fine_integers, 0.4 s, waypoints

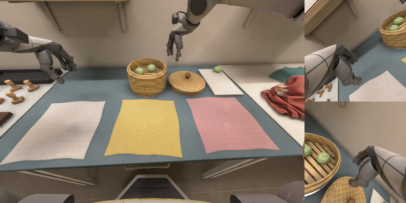R 666 -108 944, 0 0 -100, 96 28 0, 57, tips 13 14 134, 26 88 136, 7 88 136, -11 43 71. L 472 319 954, 10 0 -99, -99 0 -10, 55, tips 13 -15 134, 24 -86 136, 7 -86 135, -11 -87 131. Base. Head 0 46. Camera 135 1 1154, 69 0 -72, 0 -100 0
66643,-10803,94362,-18792,-25159,-18,5739,1265,1440,13400,2603,8778,13587,674,8819,13555,-1055,4336,7133,47155,31867,95370,-21680,21722,-1123,5479,1272,-1493,13420,2447,-8602,13557,682,-8582,13535,-1146,-8691,13115,0,0,0,-1,8004

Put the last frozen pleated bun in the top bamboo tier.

68711,-18459,93844,-24031,-20231,-27,5746,1297,1438,13401,2602,8795,13588,673,8827,13473,-1056,4328,7132,47146,31847,95374,-21674,21717,-1113,5494,1227,-1429,13391,2446,-8618,13558,679,-8586,13531,-1149,-8632,13113,0,0,0,-1,8000
